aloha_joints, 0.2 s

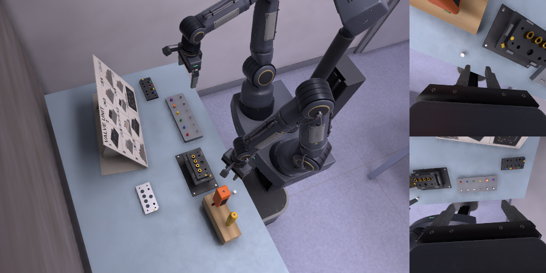R joints 5 0 10 106 -20 77 10, 359 -266 321, 0 0 -100, 0 -100 0, 110. L joints -55 35 -39 132 5 27 34, 307 108 111, 0 0 -100, 32 -95 0, 35. Torso joints 595. Base. Camera 773 490 1349, -30 -40 -86, -90 42 12
[-0.966, 0.605, -0.680, 2.303, 0.090, 0.473, 0.598, 0.32, 0.082, -0.008, 0.166, 1.847, -0.356, 1.347, 0.173, 1.00, 0.595, 0.000, 0.000, 0.000]

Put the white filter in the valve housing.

[-0.865, 0.576, -0.657, 2.351, 0.010, 0.410, 0.441, 0.27, 0.082, -0.008, 0.166, 1.847, -0.357, 1.347, 0.174, 1.00, 0.595, 0.000, 0.000, 0.000]
